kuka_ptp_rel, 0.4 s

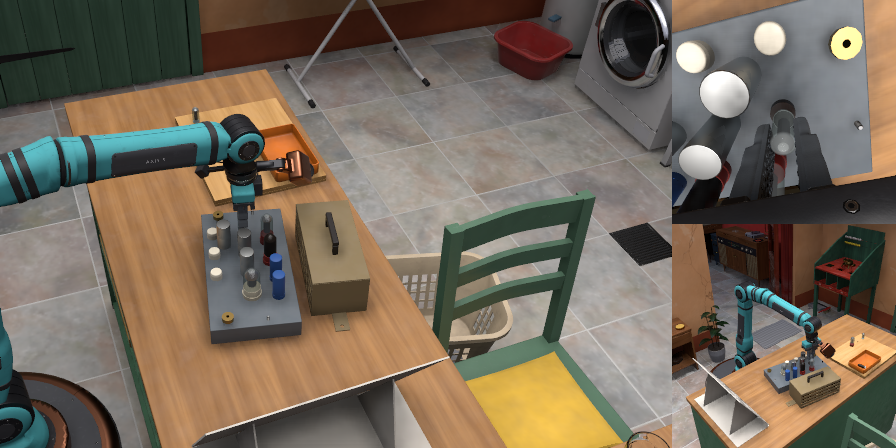R joints 7 2 98 0 80 19, 671 -74 100, 0 0 -100, 44 90 0, 17. Base. Camera -6 -1228 1312, 47 57 -67, 80 -60 5

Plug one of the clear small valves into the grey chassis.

PTP_REL {A1 -0.06, A2 0.20, A3 1.26, A4 0.00, A5 -1.45, A6 0.06}
GRIP(9.2)
